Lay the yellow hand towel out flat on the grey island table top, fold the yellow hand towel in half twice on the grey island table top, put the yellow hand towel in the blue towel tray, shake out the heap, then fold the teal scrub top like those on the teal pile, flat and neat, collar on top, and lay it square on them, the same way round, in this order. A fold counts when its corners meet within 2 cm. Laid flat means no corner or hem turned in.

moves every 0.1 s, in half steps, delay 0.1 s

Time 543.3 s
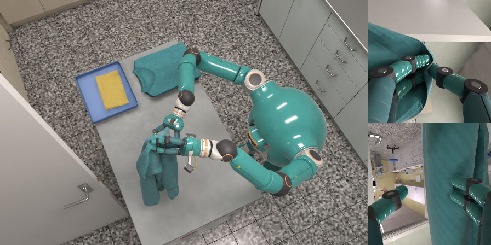C566 R471851380453535419587500450063t500459646i512539647m488539647e508857497 L472754348402482507518402499000t500504642i512493645m488492645e581816327

hold
R503502503t500497500i500503500m500503500
R515506525e513494531
R529512548t500496499i500504499m500504500
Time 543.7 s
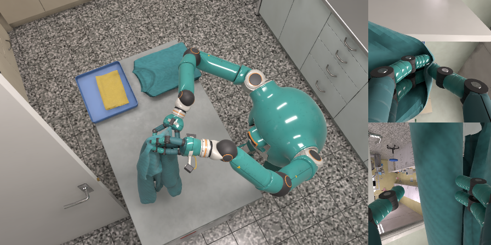C566 R472852380453535419587500450071t500456646i512543647m488544647e509857499 L472754348402482507518402499000t500504642i512493645m488492645e581816328

R537516560t500496500i500504500m500504500
R538518562t500496500i500504500m500504500 L503496503500500500500
R538524562t500496500i500504500m500504500 L500500500
R538524562t500496500i500504500m500503500
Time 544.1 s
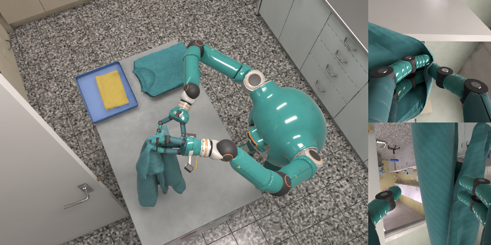C566 R480855393453534419587500450080t500451646i512548647m488548647e517856514 L472754348402482507518402499000t500504642i512493645m488492645e581816328

R537524560t500495500i500505500m500504500
R535520556
R523512534
R508504512
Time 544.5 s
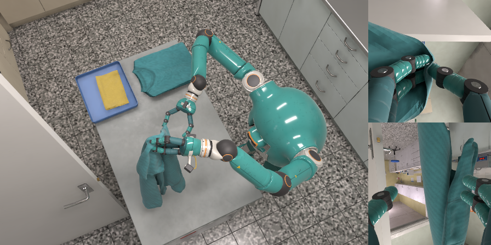C566 R487860406453534419586501450089t500446646i512553647m488552647e528853526 L472754348402482507518402499000t500504642i512493645m488492645e581816328

Rm500501500
hold
hold
hold
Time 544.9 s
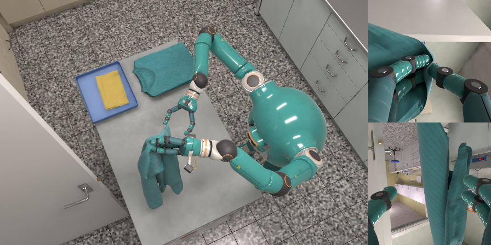C566 R487860406453535419587500450090t500446646i512553647m488553647e528853526 L472754348402483507517402499000t500504642i512493645m488492645e581816328

hold
hold
hold
hold
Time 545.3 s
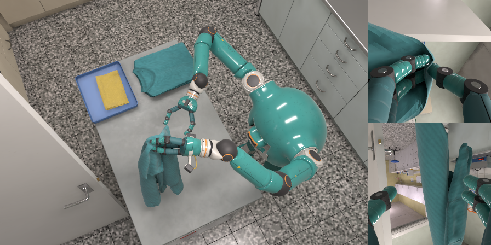C566 R487860406453535419587500450090t500446646i512553647m488553647e528853526 L472754348402483507517402499000t500504642i512493645m488492645e581816328

hold
hold
hold
hold
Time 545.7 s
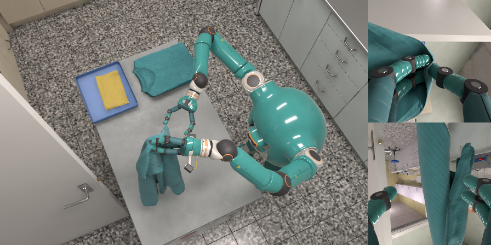C566 R487860406453535419587500450090t500446646i512553647m488553647e528853526 L472754348402482507517402499000t500504642i512493645m488492645e581816328

hold
hold
hold
hold
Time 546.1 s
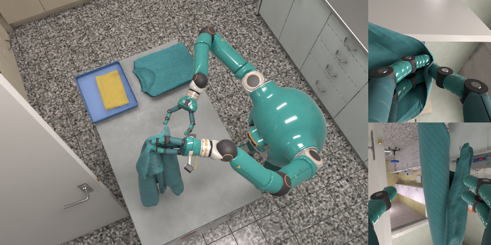C566 R487860406453535419587500450090t500446646i512553647m488553647e528853526 L472754348402483507517402499000t500504642i512493645m488492645e581816328

hold
hold
hold
hold
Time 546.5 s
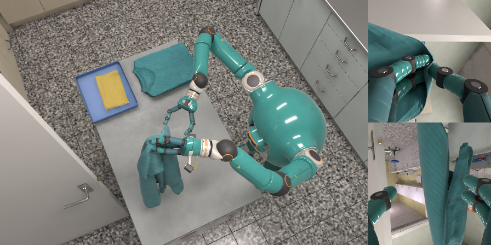C566 R487860406453535419587500450090t500446646i512553647m488553647e528853526 L472754348402483507517402499000t500504642i512493645m488492645e581816328

hold
hold
hold
hold
hold
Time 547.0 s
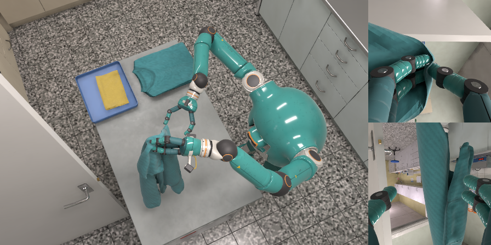C566 R487860406453535419587500450090t500446646i512553647m488553647e528853526 L472754348402483507517402499000t500504642i512493645m488492645e581816328

hold
hold
hold
hold
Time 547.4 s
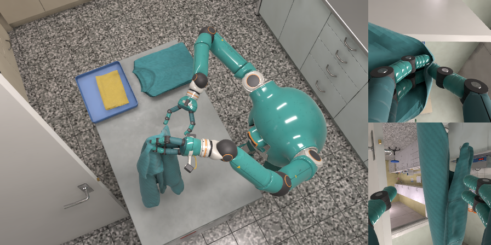C566 R487860406453535419587500450090t500446646i512553647m488553647e528853526 L472754348402483507517402499000t500504642i512493645m488492645e581816328

hold
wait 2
R508500491 L504500496500490500500
R513500482500498500500e488498489 L507502490499480501500
R517500478 L511502488500476503500
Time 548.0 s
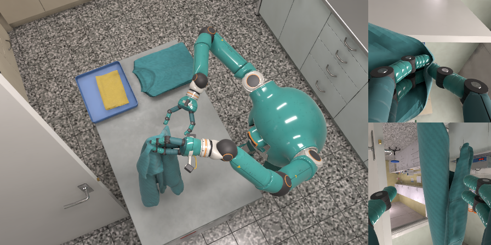C566 R489860405453535419587500450090t500446646i512553647m488553647e526853525 L472754347402483502517402500000t500504642i512493645m488492645e582815328

R517500478499498501500 L512500487500476503500
R517504478499498499500 L508506485500476500500
R517498478499498499500 L509502487499476501500
R522498479500498500500 L508502488500476503500
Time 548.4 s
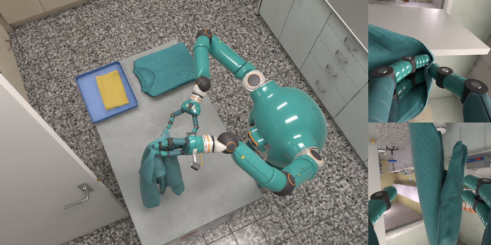C566 R492860400455534418588500452090t500446646i512553647m488553647e523854521 L475755344403481485519402504000t500504642i512493645m488492645e584813328

R522498479500496500500 L508500488500476503500
R519498479 L509500490499476501500
R519500479500498500500 L511502488499476501500
R520502478 L509502487500476503500
